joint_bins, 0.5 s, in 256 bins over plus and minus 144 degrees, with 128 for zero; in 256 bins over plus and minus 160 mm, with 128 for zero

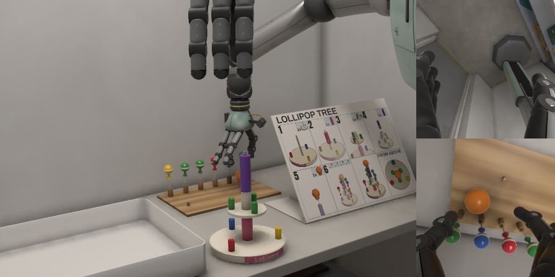R joints 88 65 -123 62 -58 15 35, 486 -615 109, 0 0 -100, 54 84 0, 77, tips 0 -48 145, 23 102 129, 0 47 146, -23 95 135. L joints 1 134 13 119 -75 44 -140, 390 400 507, 0 0 -100, 0 -100 0, 126, tips 0 76 145, 23 -74 147, 0 -74 147, -23 -74 147. Torso joints 915. Base. Camera 315 1023 562, 16 -96 -23, -99 -15 -4

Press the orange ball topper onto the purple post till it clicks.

125 126 128 123 131 131 127 157 128 128 128 128 128 128 128 128 128 128 128 128 128 128 128 128 128 128 128 255 128 128 128 128 128 128 128 128 128 128 128 128 128 128 128 128
